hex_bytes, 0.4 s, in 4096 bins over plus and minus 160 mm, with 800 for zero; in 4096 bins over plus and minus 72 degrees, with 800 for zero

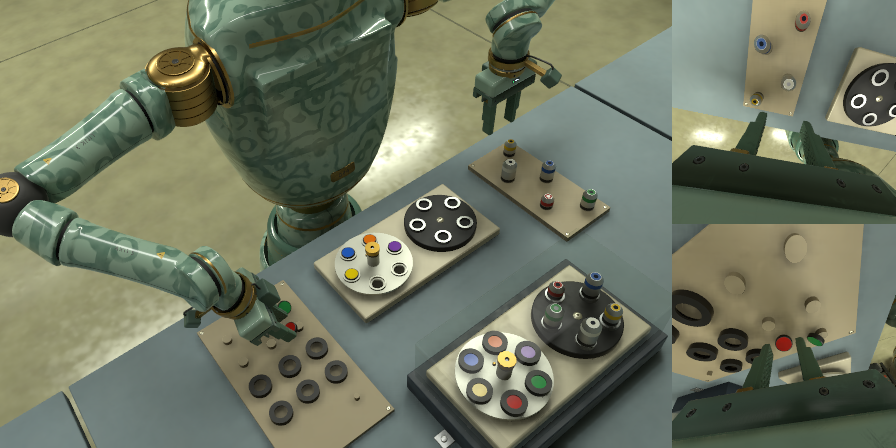R -161 877 571, 41 89 18, -39 -1 92, 33. L 248 779 944, 0 100 0, -81 0 -59, 47. Camera 1764, -6 74 67, 100 8 0

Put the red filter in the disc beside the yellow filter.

800801851800800800B3B7FF7FF80080080080091D
